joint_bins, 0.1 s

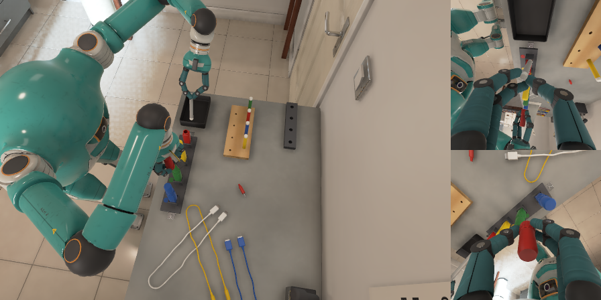R joints 128 63 -62 111 112 -104 -152, 437 -110 189, 0 0 -100, -59 -81 0, 16, tips 0 -17 145, 12 15 145, -12 17 146. L joints 118 85 -63 110 -51 83 55, 446 157 186, -13 -46 -88, 99 -6 -12, 0, tips 0 8 145, 12 -14 147, -12 -2 144. Torso joints 329. Base. Camera 639 -433 948, -6 46 -89, 99 15 2

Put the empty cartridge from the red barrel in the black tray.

128 128 128 128 128 128 128 2 128 128 128 128 128 128 128 128 128 102 142 129 123 151 112 87 0 128 128 128 128 128 128 128 128 128 128 128 128 128
